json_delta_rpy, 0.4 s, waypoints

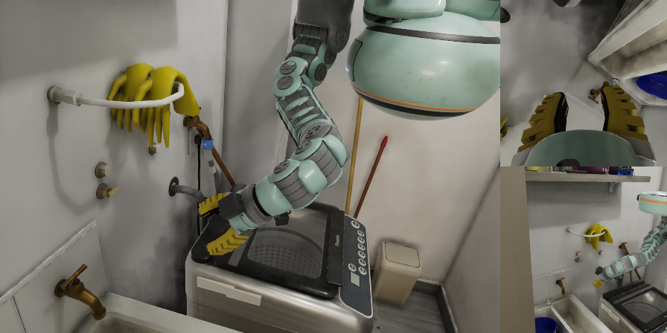R 356 434 1090, 74 2 -68, -51 67 -54, 48. Camera 188 894 1473, 20 -87 -46, -96 -26 8

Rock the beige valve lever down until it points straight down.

{"arm": {"position": {"x": 82.0, "y": -12.9, "z": 13.0}, "rotation": {"roll": -18.7, "pitch": -13.7, "yaw": 13.6}, "grip": 0.53}}
